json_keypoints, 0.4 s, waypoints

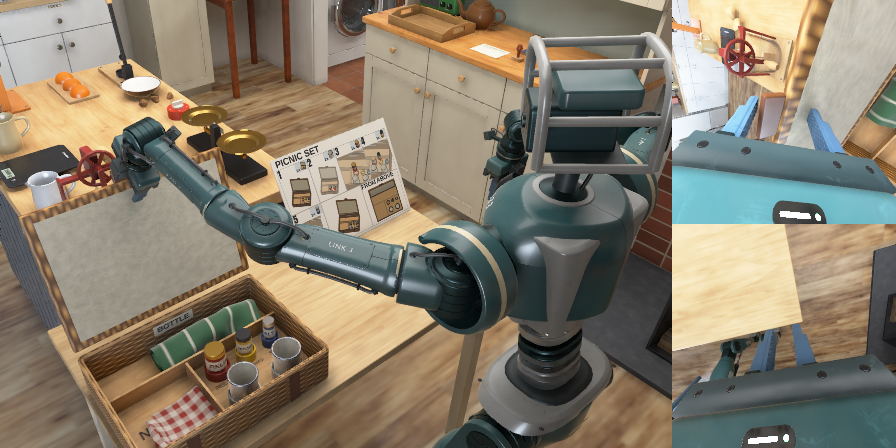R 364 -318 233, 9 1 -100, 1 -100 -1, 24. L 708 497 415, 65 2 -76, -76 -2 -65, 69. Base. Camera -393 827 1102, 63 -50 -60, -62 -78 1
{"right": {"points": [352.9, -318.5, 352.4, 363.9, -295.7, 233.1, 364.3, -339.5, 232.8]}, "left": {"points": [630.4, 494.7, 506.8, 674.5, 495.8, 386.6, 742.2, 497.3, 444.4]}, "base": [0.0, 0.0, 0.000]}

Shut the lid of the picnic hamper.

{"left": {"points": [586.5, 493.7, 516.1, 628.9, 494.5, 395.4, 697.3, 496.1, 452.2]}, "base": [0.1, 0.0, 0.000]}
